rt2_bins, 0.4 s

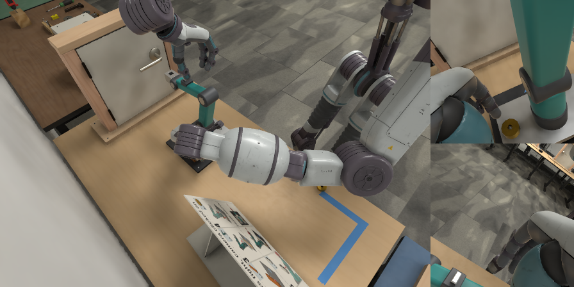R 579 -98 1112, 0 0 -100, -93 -37 0, 46, tips 21 25 153, 29 91 155, 6 91 155. L 650 -32 828, -19 -7 -98, -36 93 0, 51, tips 21 -9 153, 21 -106 154, 9 -54 93. Base. Camera 736 520 1577, -18 -58 -80, -93 38 -6

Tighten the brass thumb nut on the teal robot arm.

0 128 128 128 128 128 128 156 128 128 128 128 128 128 128 128 128 126 118 128 124 127 176 188 131 117 112 131 139 112 128 128 128 128 128 128
